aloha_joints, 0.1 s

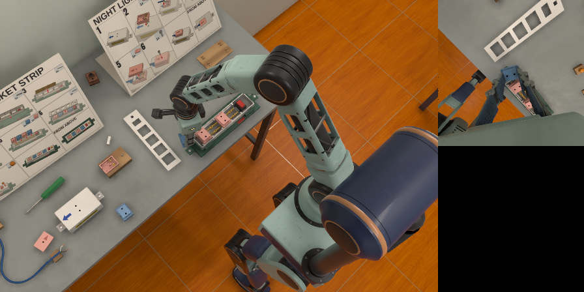R joints -9 32 6 115 -6 33 -48, 454 106 90, 0 0 -100, 92 -40 0, 33. Torso joints 386. Base. Camera 26 489 1467, 23 -29 -93, -69 -72 6
[-0.151, 0.566, 0.110, 2.014, -0.105, 0.567, -0.830, 0.24, 0.386, 0.000, 0.000, 0.000]

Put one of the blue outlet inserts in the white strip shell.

[-0.038, 0.542, 0.147, 2.067, -0.150, 0.542, -1.017, 0.17, 0.386, 0.000, 0.000, 0.000]
